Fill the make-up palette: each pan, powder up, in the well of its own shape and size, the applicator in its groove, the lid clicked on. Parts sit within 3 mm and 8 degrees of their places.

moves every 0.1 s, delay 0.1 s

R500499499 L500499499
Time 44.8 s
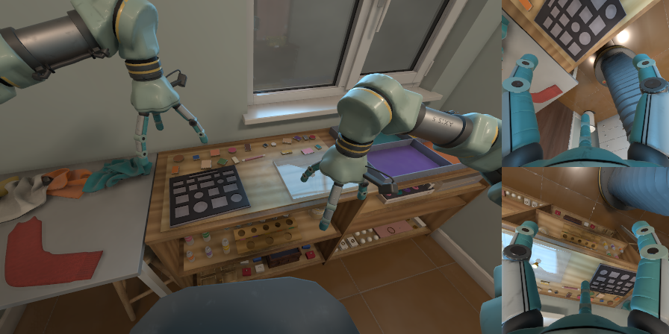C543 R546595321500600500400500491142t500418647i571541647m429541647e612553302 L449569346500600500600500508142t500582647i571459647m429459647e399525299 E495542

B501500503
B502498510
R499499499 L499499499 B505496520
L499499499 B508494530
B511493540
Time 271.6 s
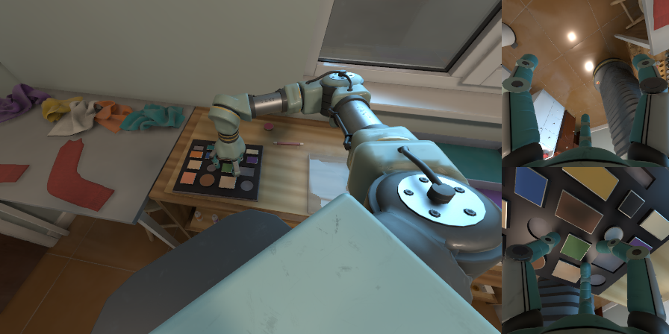C555 R481641347498600499599501487054t500451648i524514644m476514645e552572350 L336565240500600500520500598142t500582647i571459647m429459647e365529180 E466554

Rt500507498
R501499499t500501500i499499501m501499501
Rt500495502
Rt500492503
Rt500495501i499499500
Rt500499500i498499501
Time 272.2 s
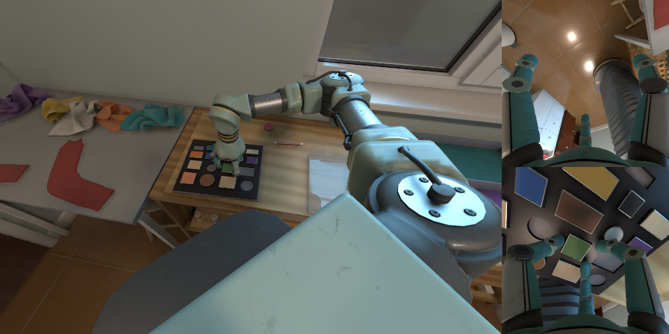C555 R481641347499600499599501487049t500453648i522512646m478513646e552572350 L336565240500600500520500598142t500582647i571459647m429459647e365529180 E466554

Rt500503499i497500501
R501497500
R501493499
R504488503500502500500i500501500
R507483509500506500500i501500500
R514483520500511500500i502500500
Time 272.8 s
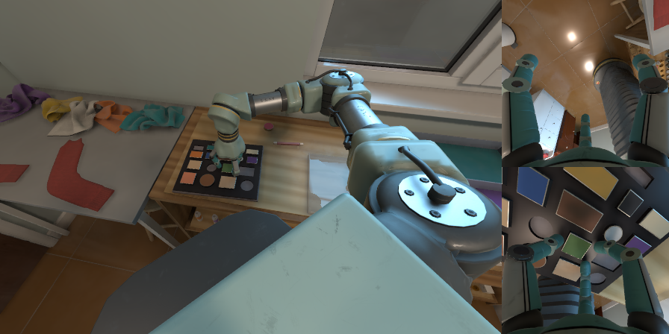C555 R481639347499600499599501486046t500455647i520513647m478513646e553570350 L336565240501600500520500598142t500582647i571459647m429459647e365529180 E466554

R521485531500518500500
R529489543501522500500
R535491553501525500500
R539494560500526500500
R541496564500526500500
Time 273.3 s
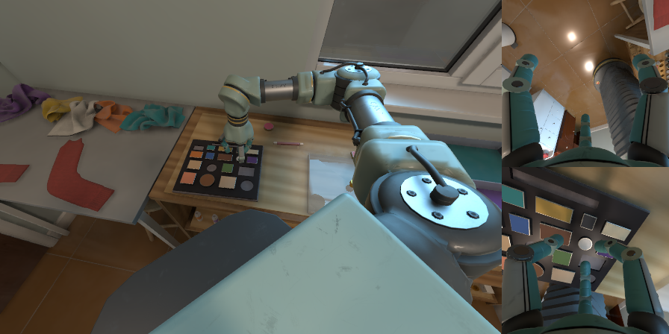C555 R491634362499600500592501461047t500455647i521512647m478513646e562566350 L336565240500600500520500598142t500582647i571459647m429459647e365529180 E466554

R542498565500526500500
R542500565501526499500
R541502563501526499500
R538504559501526499500
R534505551501526500500
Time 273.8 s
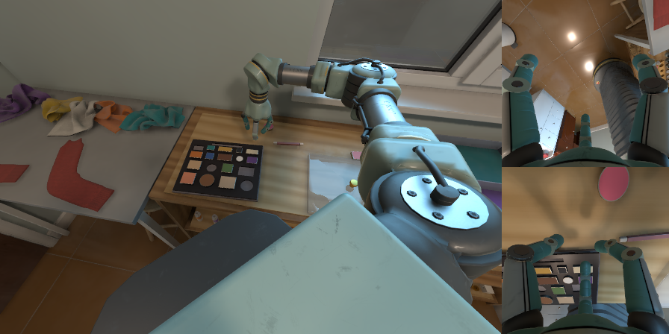C555 R507634388499600500572500431047t500455647i521512647m478513646e565565349 L336565240500600500520500598142t500582647i571459647m429459647e365529180 E466554

R528506542501525500500
R521507531501522500500
R514507520501517499500
R508505511501511499500
hold
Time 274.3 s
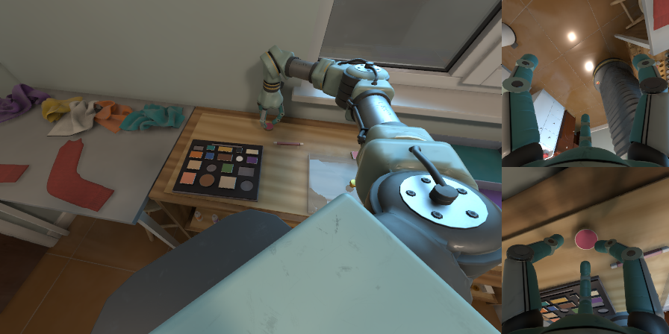C555 R516637402499600500549500413047t500455647i521512647m478513646e562567349 L336565240500600500520500598142t500582647i571459647m429459647e365529180 E466554

R502500501500503500500
hold
hold
hold
hold
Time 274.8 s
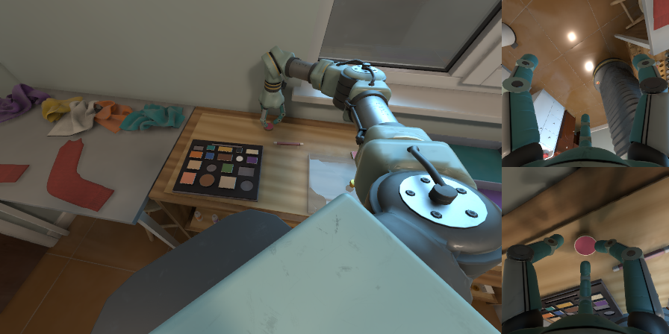C555 R517638404500600500544500410047t500455647i521512647m478513646e561567349 L336565240500600500520500598142t500582647i571459647m429459647e365529180 E466554

hold
R500499499
R500499498
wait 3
R501500499t500504500i506504500m494504501
R501502499t500512500
R501505499500499500500t500512500
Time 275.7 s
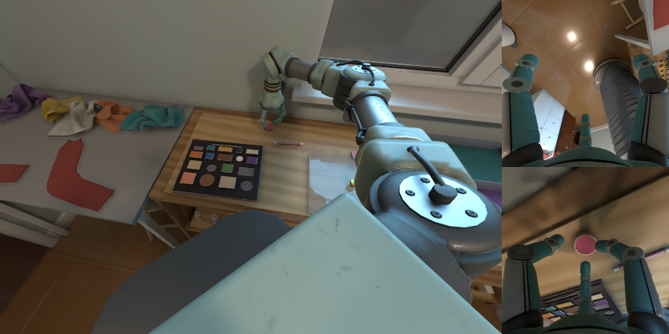C555 R516638404500600500544500410050t500459647i525515647m475515647e561568349 L336565240500600500520500598142t500582647i571459647m429459647e365529180 E466554

R501507499t500503499i496497498m504497498
R501509499t500503500i501500500m499500500
R500510499t500502500
R500510499
R500508499m498501500
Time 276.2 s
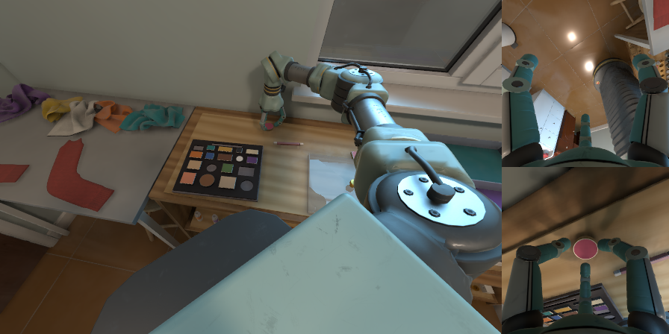C555 R516642404500600500545500411047t500467647i527515647m473515647e560570349 L336565240500600500520500598142t500582647i571459647m429459647e365529180 E466554

R501505499
hold
hold
R501499499
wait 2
Rt500506500i496498500m505497500
hold
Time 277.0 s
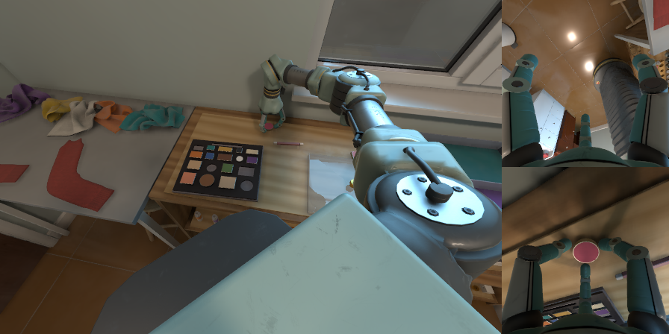C555 R516644404500600500545500411048t500468647i527516647m472516647e560570349 L336565240500600500520500598142t500582647i571459647m429459647e365529180 E466554

Ri496498500
hold
Rt500502500i497498500m502499500
Rt500503499i496497499m503498499
Rt500504499i494496498m504498499
Ri494496498m505497499
Rt500504498i493496497m506497498
Rt500505498i493495497
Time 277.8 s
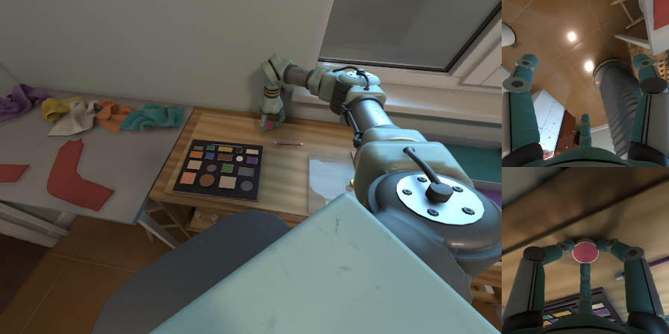C555 R516644404500600500545500411038t500473647i524514647m476513647e560570349 L336565240500600500520500598142t500582647i571459647m429459647e365529180 E466554

hold
hold
R500493498
R500487495
R497478486
R494473474500501500500
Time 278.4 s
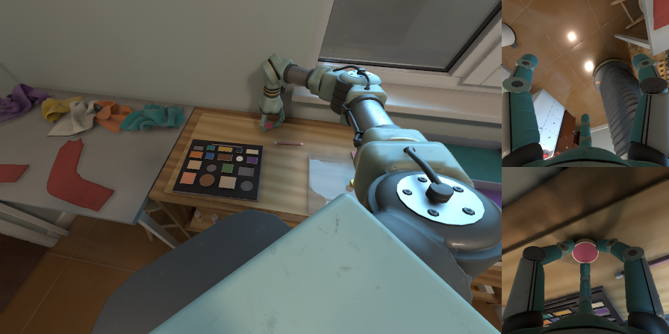C555 R516643403500600500545500411038t500473646i523513647m477513647e560570349 L336565240500600500520500598142t500582647i571459647m429459647e365529180 E466554

R488471457
R484473442500502500500
R480478430
R478483423500502500500
R476489419
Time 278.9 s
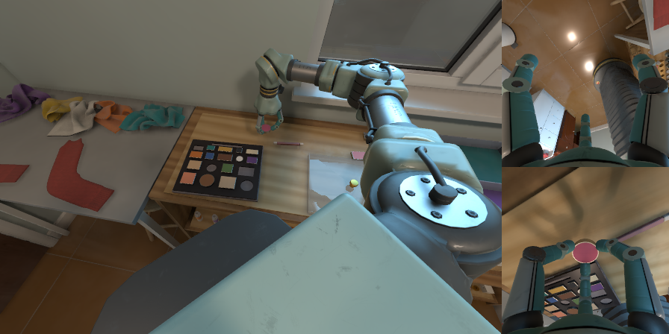C555 R510632384500600501544501410038t500473646i523513647m477513647e572565347 L336565240500600500520500598142t500582647i571459647m429459647e365529180 E466554

R476494417499502500500
R476499417
R476502418499502500500
R478507423
R480511430499502500500
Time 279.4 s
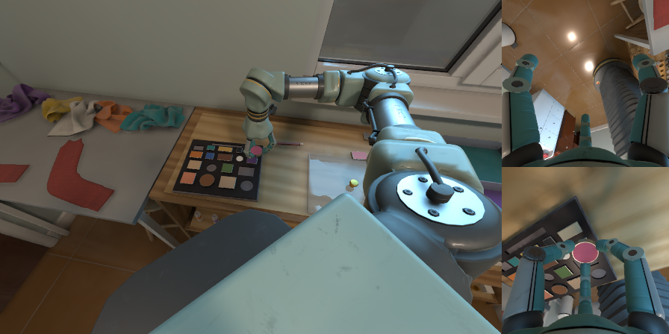C555 R501631351500600501541501409038t500473646i523513647m477513647e570569347 L336565240500600500520500598142t500582647i571459647m429459647e365528180 E466554

R484514442
R488516454
R492516470499501501500
R496513483
R499509493
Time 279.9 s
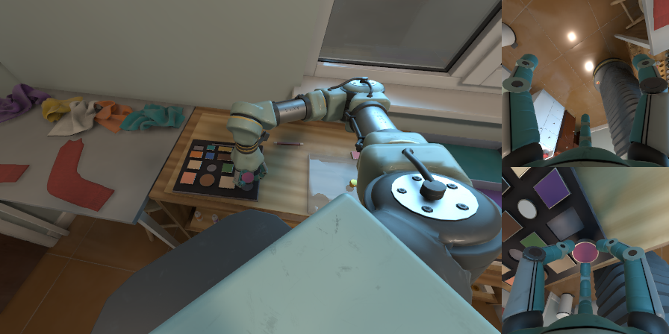C555 R495637331500600500540500408038t500473646i523513647m477513647e563576347 L336565240500600500520500598142t500582647i571459647m429459647e365529180 E466554

hold
hold
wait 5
R502499500
hold
hold
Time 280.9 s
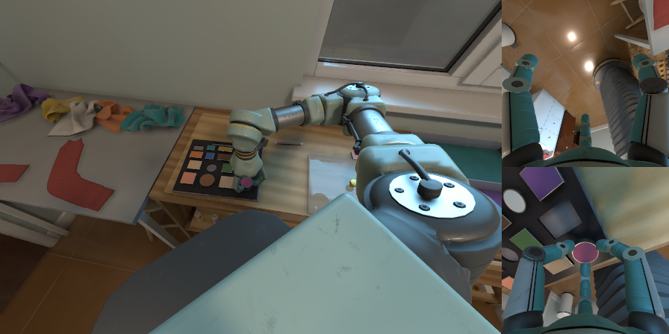C555 R495639330500600500539500408038t500473646i523513647m477513647e563577347 L336565240500600500520500598142t500582647i571459647m429459647e365529180 E466554

R501500500
R501501500
R501502500
R502503499
R502503499
R501504499
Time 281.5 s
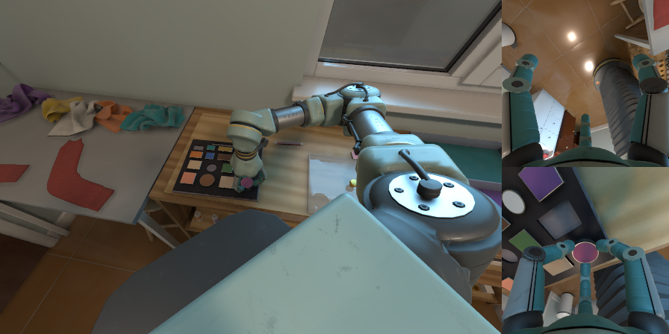C555 R495640330500600500539500408038t500473646i523513647m477513647e563577346 L336565240500600500520500598142t500582647i571459647m429459647e365529180 E466554

R501503500
R501503500
hold
hold
Rt500501500i500501500m501500500
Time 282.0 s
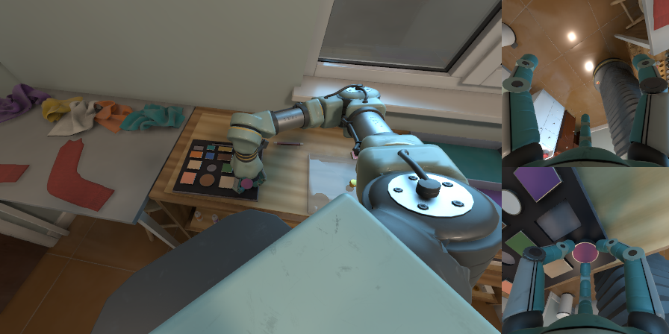C555 R495641330500600500539500408038t500473646i523513647m477513647e563578346 L336565240500600500520500598142t500582647i571459647m429459647e365529180 E466554

hold
hold
Rt500491500i505503500m495503500
Rt500487499i507504500m493504499
Rt500487499i509504500m490505499
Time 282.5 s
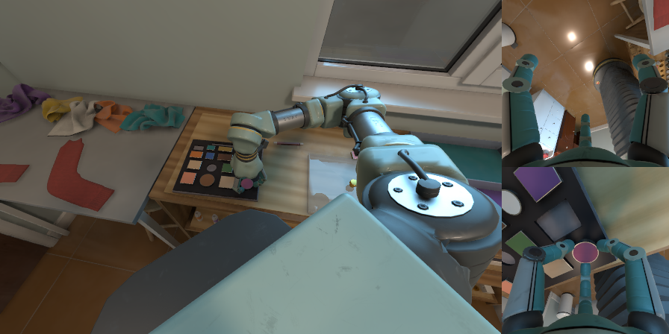C555 R495641330500600500539500408044t500469647i525515647m475515647e564578346 L336565240500600500520500598142t500582647i571459647m429459647e365529180 E466554

Rt500498500i508503500m491504500
Rt500505500i505502500m500500501
Ri500500501m505498501
Rt500504500i495497501m510495500
Rt500502500m513494500
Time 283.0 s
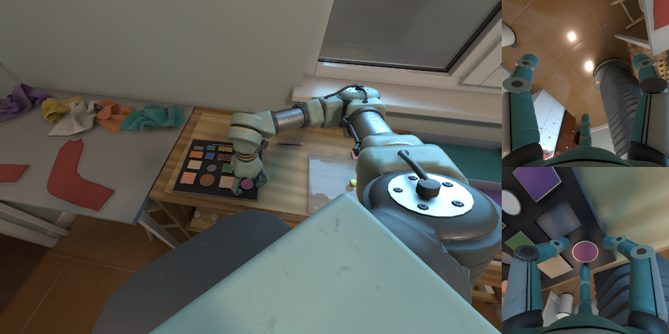C555 R495641330500600500539500408055t500466646i532518647m469518647e563578346 L336565240500600500520500598142t500582647i571459647m429459647e365529180 E466554

Ri492496500m513494499
Ri490496499m502499500
Ri490496498m497501499
Ri498499499m493502499
R501500500i503502500m489504499
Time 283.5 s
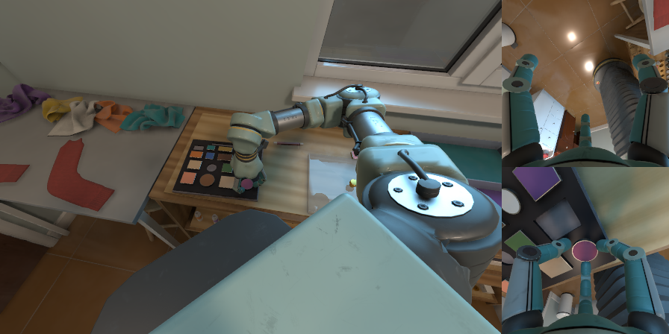C555 R495641330500600500539500408042t500467646i522513646m476514646e564578346 L336565240501600500520500598142t500582647i571459647m429459647e365529180 E466554

Ri508503500m489504499
R500497499i512504500m494503500
R501492499t500501501i513505501m502500501
R506488501500501500500i508503501m506498501
R514485504500502500500i498500501
